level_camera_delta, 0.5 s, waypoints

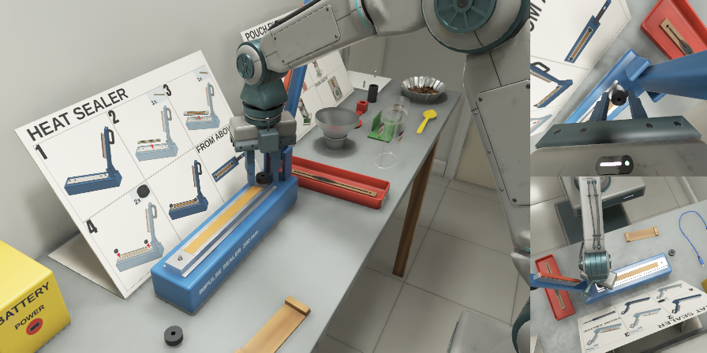R -4 452 679, 0 100 0, 96 0 28, 34. Camera 544, 0 55 83, 100 0 0

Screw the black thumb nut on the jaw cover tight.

R500500500500546500482
